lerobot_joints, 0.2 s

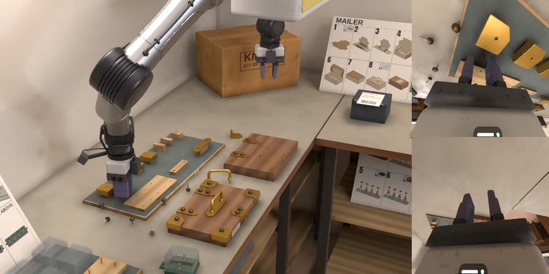R joints 29 80 -93 122 36 -48 -55, 197 -400 948, 0 0 -100, -86 -50 0, 30. L joints 27 56 -83 96 43 -51 -107, 303 344 841, 0 0 -100, 30 -95 0, 26. Torso joints 586. Base. Camera -539 1464 1648, 42 -80 -43, -89 -46 -1
{"right_j1.pos": 28.6, "right_j2.pos": 79.5, "right_j3.pos": -93.0, "right_j4.pos": 122.1, "right_j5.pos": 35.7, "right_j6.pos": -48.0, "right_j7.pos": -55.2, "right_grip.pos": 32, "left_j1.pos": 26.8, "left_j2.pos": 56.0, "left_j3.pos": -83.5, "left_j4.pos": 95.9, "left_j5.pos": 43.0, "left_j6.pos": -51.0, "left_j7.pos": -107.5, "left_grip.pos": 28, "t1.pos": 586.3, "forward.pos": 0.0, "left.pos": 0.0, "turn_left.pos": 0.0}

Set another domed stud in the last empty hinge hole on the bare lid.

{"right_j1.pos": 28.6, "right_j2.pos": 79.6, "right_j3.pos": -93.0, "right_j4.pos": 122.0, "right_j5.pos": 35.7, "right_j6.pos": -47.9, "right_j7.pos": -55.3, "right_grip.pos": 32, "left_j1.pos": 26.6, "left_j2.pos": 55.6, "left_j3.pos": -83.5, "left_j4.pos": 95.1, "left_j5.pos": 42.9, "left_j6.pos": -50.6, "left_j7.pos": -107.6, "left_grip.pos": 28, "t1.pos": 586.3, "forward.pos": 0.0, "left.pos": 0.0, "turn_left.pos": 0.0}
